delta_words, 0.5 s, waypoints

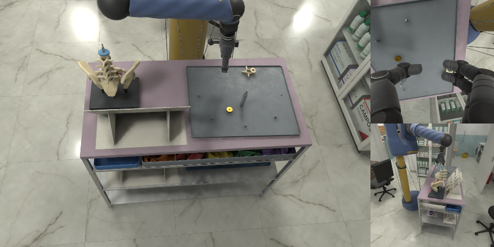R 262 1102 994, 12 99 7, 13 -9 99, 42, tips 0 -33 158, 15 31 160, -15 31 160. Base. Camera 2159, 5 86 51, 100 -6 0

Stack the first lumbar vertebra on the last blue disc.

R right 157 down 88 away 72 tipnear 3 cw 1 tipleft 5 open 1t500500500i500500500m500500500 B500500500
